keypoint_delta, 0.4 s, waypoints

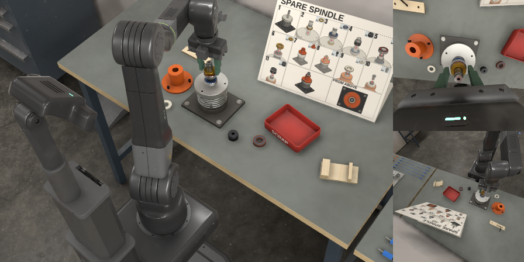R -59 1173 1179, 0 100 -1, 88 0 -47, 45. Base. Camera 1349, -7 78 62, 100 9 0

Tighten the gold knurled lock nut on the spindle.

R500500500515499493485500509 B500500500
